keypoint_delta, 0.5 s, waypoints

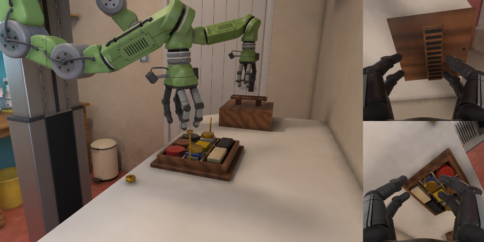R 3 175 656, 6 100 2, -50 1 86, 58, tips 19 -37 147, 18 37 147, -18 37 146, -18 -36 146. L 304 136 1188, 1 100 0, 49 -1 87, 79, tips 18 48 147, 18 -47 147, -18 -47 147, -18 48 147. Base. Camera 333, 0 26 97, 100 0 0

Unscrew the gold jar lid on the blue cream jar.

R542514546486500490537498509t500500500i500500500m500500500r500500500 L428502407540501463455498536t500500500i500500500m500500500r500500500 B500500500
